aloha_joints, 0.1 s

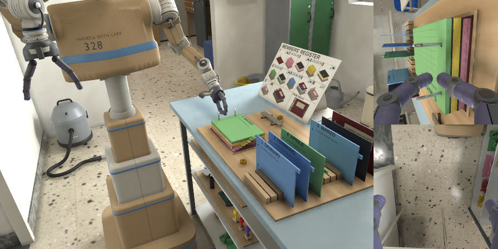R joints 126 7 -126 60 -84 46 44, 469 -216 394, 0 0 -100, 0 100 0, 126, tips 0 -74 146, 0 74 147. L joints -48 17 26 103 -23 13 23, 257 434 73, 91 -10 -40, -41 -2 -91, 4, tips 0 9 144, 0 -12 147. Torso joints 652. Base. Camera 1416 -103 679, -85 26 -46, 34 94 -10
[-0.840, 0.300, 0.460, 1.806, -0.399, 0.220, 0.408, 0.04, 0.000, 0.009, 0.144, 0.000, -0.012, 0.147, 2.203, 0.122, -2.202, 1.056, -1.462, 0.797, 0.771, 1.00, 0.000, -0.074, 0.146, 0.000, 0.074, 0.147, 0.652, 0.000, 0.000, 0.000]

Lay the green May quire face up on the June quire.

[-0.882, 0.333, 0.502, 1.896, -0.409, 0.173, 0.459, 0.03, 0.000, 0.010, 0.145, 0.000, -0.011, 0.147, 2.203, 0.120, -2.204, 1.052, -1.463, 0.799, 0.769, 1.00, 0.000, -0.074, 0.146, 0.000, 0.074, 0.147, 0.652, 0.000, 0.000, 0.000]
